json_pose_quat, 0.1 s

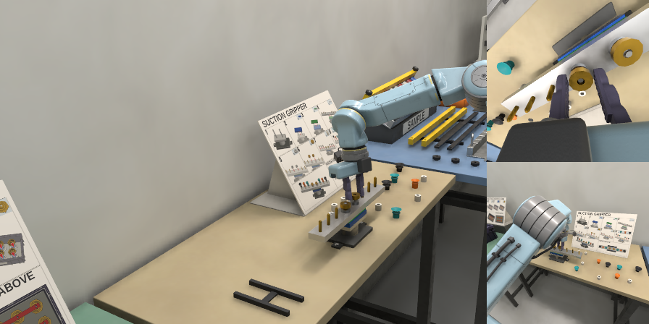R 615 -53 111, -17 8 -98, 38 92 1, 30. Base. Camera 28 1241 715, 56 -76 -34, -81 -58 -5
{"arm": {"position": [0.615, -0.053, 0.111], "rotation": [0.090, -0.194, -0.977, -0.021], "gripper": 0.030}, "base": [0.000, 0.000, 0.000]}

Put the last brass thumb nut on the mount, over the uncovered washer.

{"arm": {"position": [0.614, -0.056, 0.110], "rotation": [0.068, -0.194, -0.978, -0.015], "gripper": 0.042}}
